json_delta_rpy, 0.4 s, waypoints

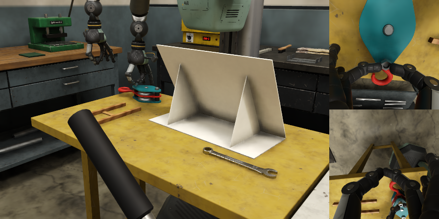R 461 -298 1003, -1 0 -100, -94 -33 0, 0, tips 0 -8 144, 23 78 145, 0 3 146, -23 77 145. L 342 -121 924, 10 4 -99, 87 48 11, 11, tips 0 18 128, 23 -82 143, 0 -11 130, -23 -82 143. Base. Camera 864 1139 1263, -44 -84 -32, -89 46 0

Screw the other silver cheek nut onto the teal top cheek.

{"right": {"position": {"x": 0.1, "y": -0.1, "z": 0.3}, "thumb": {"thumb_x": 0.0, "thumb_y": 17.4, "thumb_z": -9.6}, "index": {"index_x": 0.0, "index_y": 0.4, "index_z": -0.1}, "middle": {"middle_x": 0.0, "middle_y": -26.7, "middle_z": -16.8}, "ring": {"ring_x": 0.0, "ring_y": -0.1, "ring_z": 0.1}}, "left": {"position": {"x": -1.3, "y": 1.4, "z": -0.9}, "rotation": {"roll": 0.0, "pitch": 0.1, "yaw": -17.1}, "grip": 0.00, "thumb": {"thumb_x": 0.0, "thumb_y": -4.0, "thumb_z": -1.7}, "index": {"index_x": 0.0, "index_y": -0.1, "index_z": -0.1}, "middle": {"middle_x": 0.0, "middle_y": 5.7, "middle_z": -2.8}, "ring": {"ring_x": 0.0, "ring_y": -0.5, "ring_z": -0.3}}}
